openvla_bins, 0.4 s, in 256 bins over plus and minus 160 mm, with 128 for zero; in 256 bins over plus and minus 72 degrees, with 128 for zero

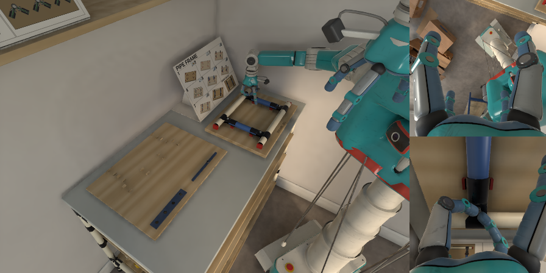R 245 -226 1331, 5 74 67, -98 18 -12, 4, tips 0 -8 110, 96 0 108, 0 9 112, -96 0 108. L 247 -41 366, 0 72 70, -45 -62 64, 126, tips 0 73 123, 73 0 123, 0 -73 123, -73 0 123. Base. Camera 1616, 0 -72 -70

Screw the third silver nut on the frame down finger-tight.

128 128 128 129 131 132 14 128 127 129 128 128 128 128 128 127 128 128 128 128 128 128 128 128 128 255 128 128 128 128 128 128 128 128 128 128 128 128 128 128 128
